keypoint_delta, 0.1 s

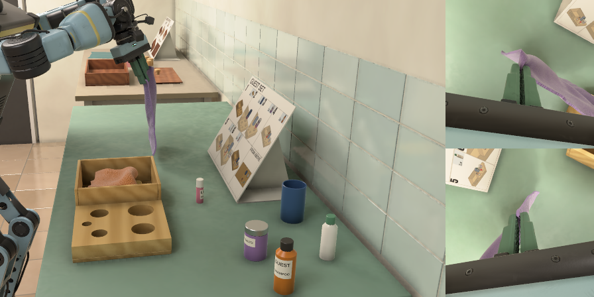R -232 313 1530, 36 93 5, -58 27 -77, 4. L -258 311 1736, 36 93 5, 38 -10 -92, 3. Base. Camera 1391, 1 33 95, 100 -2 0

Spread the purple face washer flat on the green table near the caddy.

R529513471506497510504500501 L514515471504498510505498500 B500500500
